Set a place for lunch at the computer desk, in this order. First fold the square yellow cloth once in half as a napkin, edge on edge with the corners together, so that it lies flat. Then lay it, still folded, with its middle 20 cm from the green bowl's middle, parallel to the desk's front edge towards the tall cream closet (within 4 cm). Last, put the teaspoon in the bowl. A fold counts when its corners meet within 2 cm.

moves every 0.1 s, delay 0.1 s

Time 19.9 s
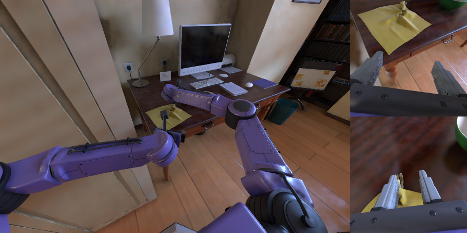C540 R505608428520564574597500474040e559566335 L496597344508556582599503488094e412563273

hold
L500498500
L500499500
hold
hold
R500504508500499500490 L497505509500498500484
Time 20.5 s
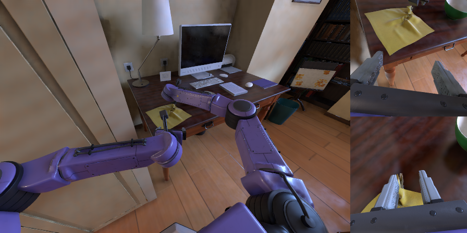C540 R505608428520564574597500474040e559566335 L496596344505555584600500494094e413565273

R500508515500498500480 L493510519499495500460
R500512523500497500500 L488518532497491500464
R499513525500496500495 L484524542496489500467
R499514523 L481528547496487500500
R499514518500497500500 L481529548496487500500
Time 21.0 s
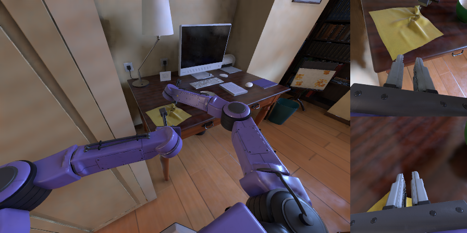C540 R505612436518564574597500477015e554570336 L492603356496558582600500505022e418568276

R500515513 L484529544497489500500
R500515508 L488528539497491500500
R500515505 L491527534498493500500
R500514503 L493526530499494500503
L495524523499495500500
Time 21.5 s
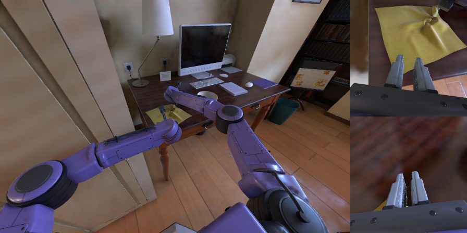C540 R505618440516564575598500479015e551573336 L487614371486561578598500517025e427575279

R501506500 L497521516500497500495
L499518509
L499515504
L500511502
hold
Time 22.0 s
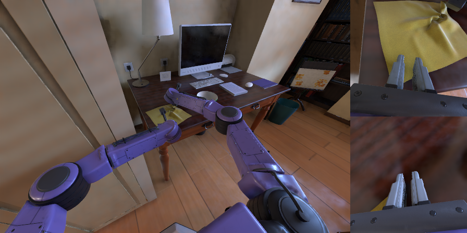C540 R505619440516564575598500479015e551574336 L486620376484561577598500520020e431579280

L500503500
hold
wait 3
R496501500
R493502499
R489503499
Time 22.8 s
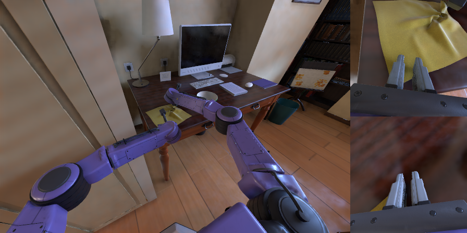C540 R505619440516564575598500479015e550574336 L486621376484560578598500520020e431579280

R489503498
R492505499
R496506499
hold
R499504500
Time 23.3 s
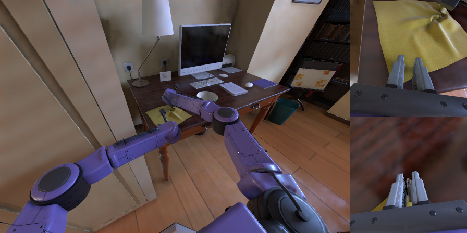C540 R502621439516564575598500479015e548575336 L486621376484560578598500520020e431579280

hold
hold
hold
R500501500500500500485
hold
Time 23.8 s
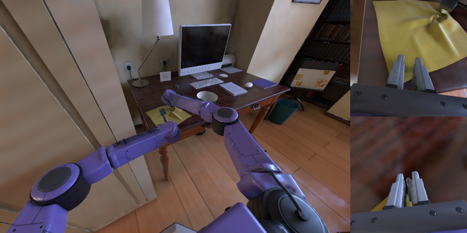C540 R501621439516564575598500479015e548575336 L486621376484560578598500520020e431580280

R500502500
hold
hold
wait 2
R500497500499500500514
R499492500499500500540
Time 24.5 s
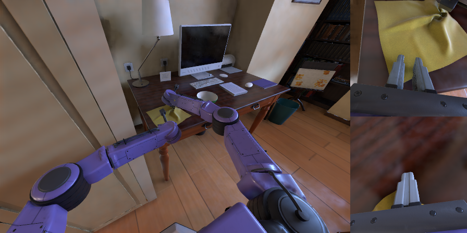C540 R501621439516564575598500479000e548575336 L486621376484560578598500520020e431580280

R497487499500500500540
R496485498
R496488498
hold
hold
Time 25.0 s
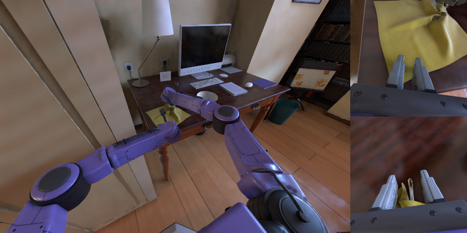C540 R500617438516564575598500479046e548573336 L486621376484560578598500520020e431579280

hold
hold
hold
hold
hold
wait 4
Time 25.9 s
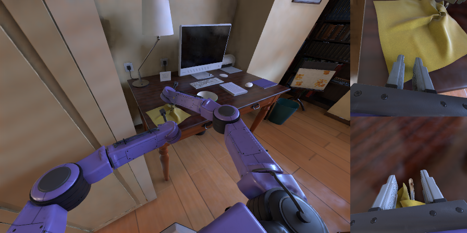C540 R500616438516564575598500479046e548573336 L486621376484560578598500520020e431579280

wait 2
R503505507498501500477
R505510512497502501471
R505514512497502501500
R504515508497502501500
R501512500
R499509494
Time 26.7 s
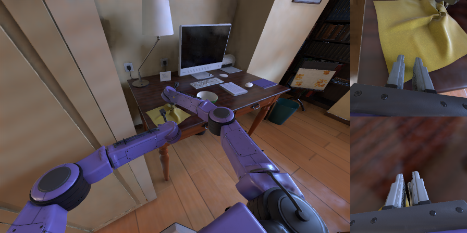C540 R502620442517567572597500477017e543575336 L486621376484560578598500520020e431579280

R498506491
R498504490
R498503493
hold
R499503498
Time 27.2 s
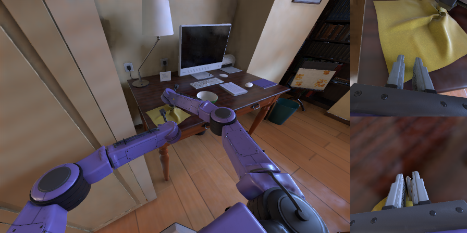C540 R501621439517567572597500476017e546575336 L486621376484560578598500520020e431579280

hold
hold
R500503500500500500483
hold
hold
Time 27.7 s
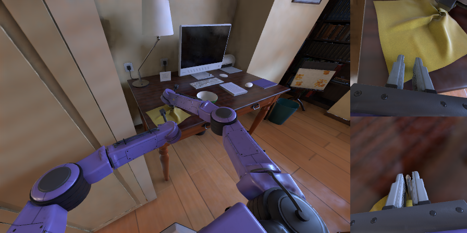C540 R501621438518567573597500476008e547575336 L486621376484560578598500520020e431580280

hold
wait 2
R501500504
R503498508 L499503499
R508497511 L499503499499501500500
R512499512500501499500 L499503498
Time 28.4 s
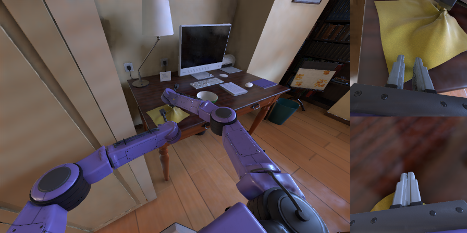C540 R502621440517567572597500476001e546575336 L486621376484560578598500520020e430579280

R515498512 L499503498499501500500
R516498512 L499503498499501500500
R518499511501501500500 L499503498499501500500
R519499511501501500500 L499503497499502500500
R519499510501502500500
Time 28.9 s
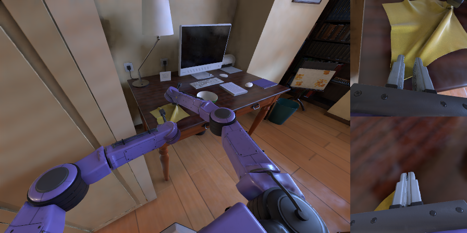C540 R508620444519566573597500475002e546576336 L486621375486560579598500518020e429580279

R520499510 L499503497
R521500509500502500500 L499503497499501500500
R523500509500502500500 L499503497
R523501509500502500500 L499503497498501500500
R523500509501502499500 L499503497498502500500
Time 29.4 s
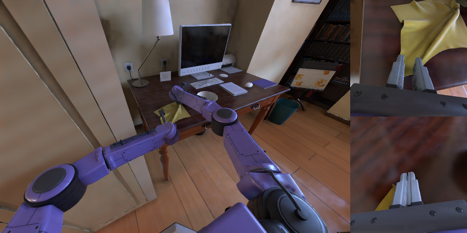C540 R515620447520566572596500473002e547576336 L486621375487560579599500516020e428580279

R523501508501502499500
R523501508501503499500 L499503497
R524501508 L499503497499501500500
R522501508500502500500 L499503497499501500500
R515501505
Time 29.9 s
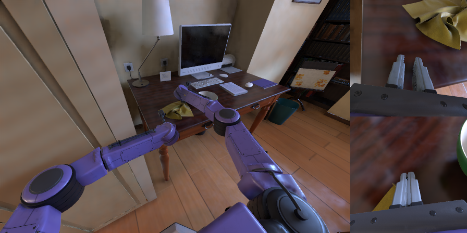C540 R523620449523565572595500470002e550576336 L486621374489561579599500514020e427580279

R508500502500501500500
L499501499
hold
hold
R500500500500500500516 L501491495
R500498500 L504481488499500500505
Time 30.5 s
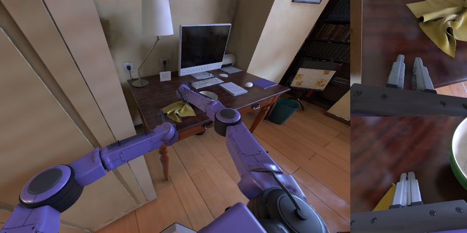C540 R526620450524566572595500469002e551576336 L486621374489561579599500514020e426580279

R500489500 L509473475499503500500
R499477499 L514473462499505500506
R498468495500498500500 L517476449499507500500
R495463488500496500504e525484499 L519479441498508500507e481482493
R492466475499490500500 L520480436498509500500e480482492
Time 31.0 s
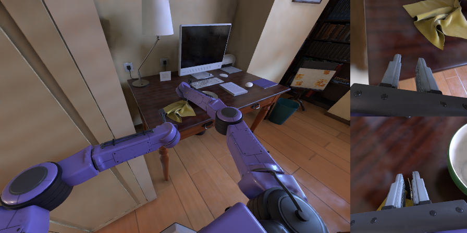C540 R526615450523566572595500469018e552574336 L489613364492561579600500510031e422574277

R487469461499484500504 L519481434498509500506e482483492
R484472449498479500500 L512482433498511500500e477485489
R481476441498477500500 L502482435497513501500
R481481437497476500500 L487484440497516501500
R481487435497476500500 L473485446496520501500
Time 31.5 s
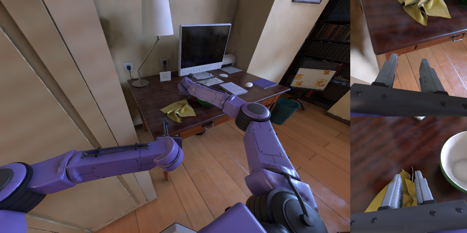C540 R521603436509566574599499488026e572568333 L495606339503563578600500496044e412568274

R484496435497475500500 L460488453496523501500
R485504434497475500505 L452489457496524502500
R488511434497475500500 L447490460496524502500
R489516434497475500497 L445490461496524502500
R491518435497476500500 L445490462496524501500
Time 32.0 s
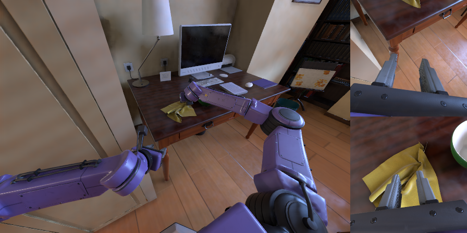C540 R515602411486569571598499521031e592568324 L481601320523567571595501468044e389570256

R492519438497477500500 L447490464497523501500
R493516448498480500500 L456492470498519500500
R495513460498485500500 L467494477498515500500
R497509475499490500500 L480496486
L489498493499505500500
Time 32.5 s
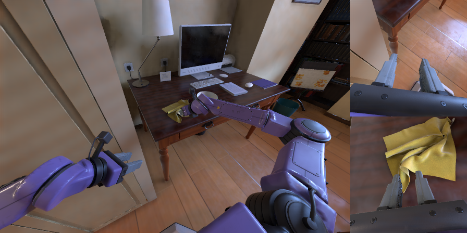C540 R512608388466570562587500548028e605572314 L462597307541570558581501442044e372574225

hold
hold
hold
hold
R493506505500500500503
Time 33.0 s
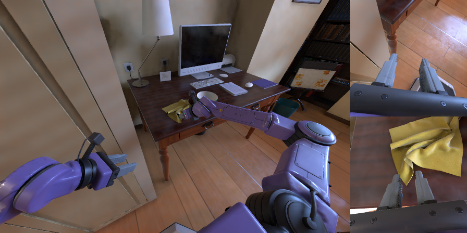C540 R512609386464571561586500551028e606572313 L460597306543570557580500440044e372574223

R487513511500500500496
R482520515
R481523517
R485524514
R491524509
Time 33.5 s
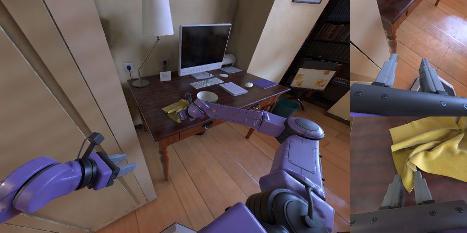C540 R506616391464571561586500551024e600572318 L460597306543570557580500440044e372574223

R495521505
R498517502500500500500
R499511501
hold
hold
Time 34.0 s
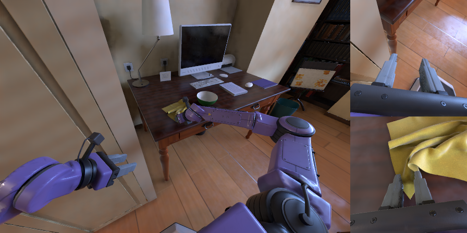C540 R505621392464571561586500551024e598573320 L460597306543570557580500440044e372574223

hold
hold
R500503500499500500492
hold
hold
hold
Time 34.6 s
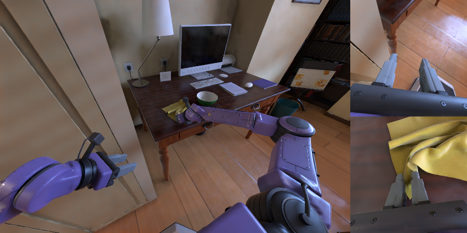C540 R505621392464570561586500551016e599573320 L460597306543570557580500440044e372574223

R501503500500500499493
hold
R501503500500500500497
hold
R501503500499500500504
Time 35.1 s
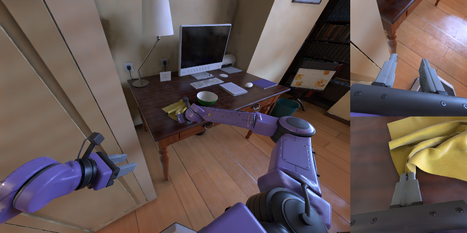C540 R505621392464570561586500551002e599573320 L460597306543570557580500440044e372574223

hold
R500503500499500499495
hold
hold
hold
hold
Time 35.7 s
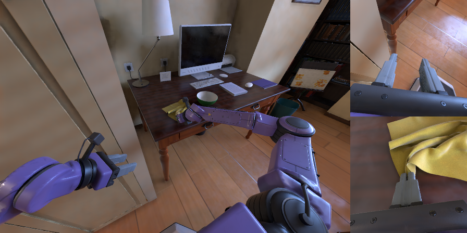C540 R505621392464570561586500552002e599573320 L460597306543570557580500440044e372574223

R501503500
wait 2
R500502500
R498495496
R495487492499501500500
R488481482499503500500
R481477474499506500500e491496507
R476478466499508499500e484493511
R473480463499508499500
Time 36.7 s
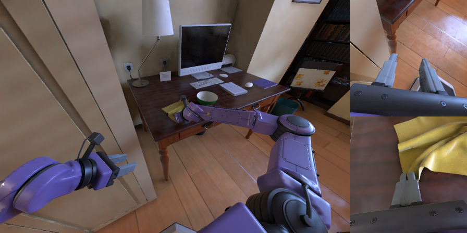C540 R501616387466571561587500548002e598572321 L460597306543570557580500440044e372574223

R474481461499508499500
R476481459498509499500
R480481457498509499500
R483481456498510499500
R488482455497510499500
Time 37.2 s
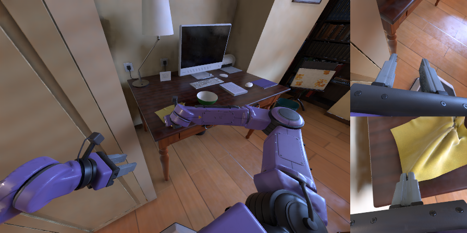C540 R492608371474573563592500538002e590568325 L460597306543570557580500440044e372574223

R493483454496510499500
R498484453496510499500
R502485453496510498500
R504486452496510498500
R505487453496509498500
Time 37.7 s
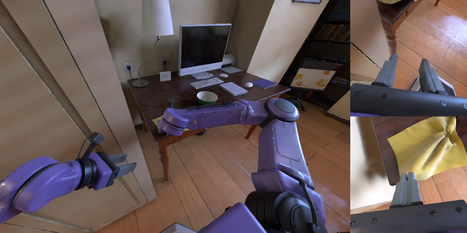C540 R490601351484576563597500524002e582559328 L460597306543570557580500440044e372574223

R505488457496509499500
R505490464496507499500
R504493476497505499500
hold
R501499495
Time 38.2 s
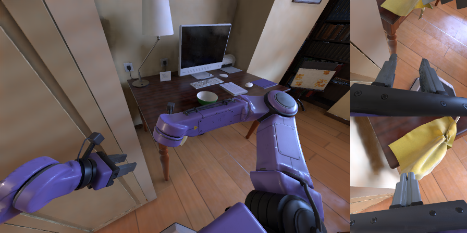C540 R491598339490579561599500516002e578554328 L460597306543570557580500440044e372574223

hold
hold
hold
hold
hold
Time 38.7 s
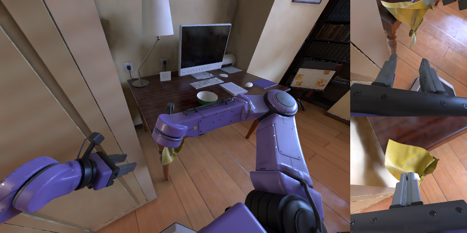C540 R491598338491579561599500516002e577553328 L460597306543570557580500440044e372574223

hold
hold
hold
hold
hold
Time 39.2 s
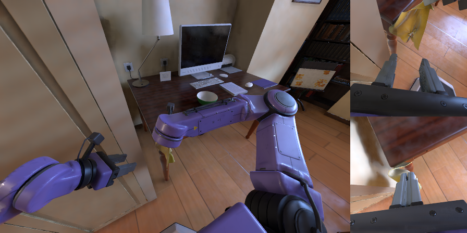C540 R491598338491579561599500516002e577553328 L460597306543570557580500440044e372574223

hold
hold
hold
hold
hold
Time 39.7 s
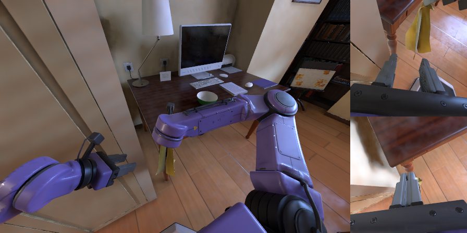C540 R491598338491579561599500516002e577553328 L460597306543570557580500440044e372574223

hold
hold
hold
hold
hold
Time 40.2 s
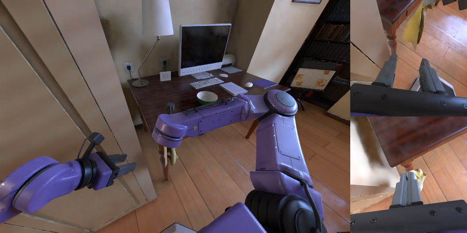C540 R491598338491579561599500516002e577553328 L460597306543570557580500440044e372574223

hold
hold
hold
hold
hold
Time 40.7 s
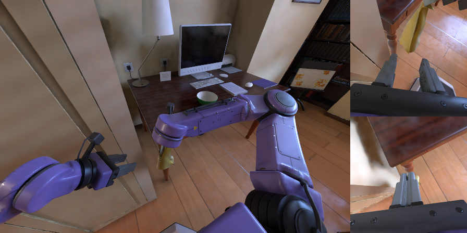C540 R491598338491579561599500516002e577553328 L460597306543570557580500440044e372574223

hold
hold
hold
hold
hold
